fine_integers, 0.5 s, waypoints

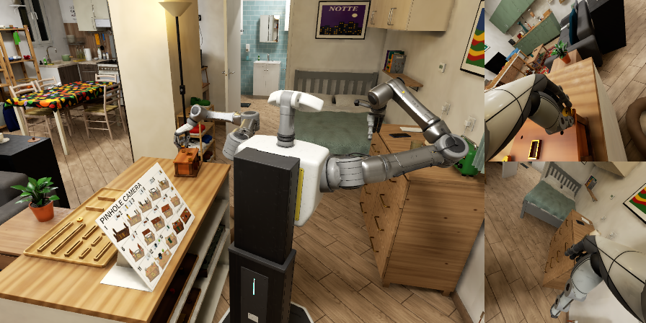R 546 -238 327, 0 0 -100, 100 0 0, 104, tips 9 -10 133, 25 112 135, 7 113 135, -11 113 131. L 378 777 119, 1 -2 -100, 72 -70 2, 17, tips 16 -35 134, 26 -68 135, 6 -67 135, -11 -44 66. Base. Camera -930 -368 808, 79 44 -42, 49 -87 0
54608,-23828,32670,-22205,-22212,40,10370,876,-998,13307,2490,11225,13492,653,11268,13534,-1139,11308,13135,37797,77689,11863,28795,12123,24,1663,1599,-3481,13383,2624,-6794,13530,648,-6733,13495,-1063,-4377,6630,0,0,0

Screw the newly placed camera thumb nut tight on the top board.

54627,-23797,32682,-22207,-22215,15,10370,877,-993,13308,2491,11221,13493,655,11266,13535,-1140,11305,13136,37718,77645,11979,31319,-525,120,163,1645,-4613,13090,2500,-6080,13325,648,-6233,13295,-1065,-4509,6135,6,1,-1
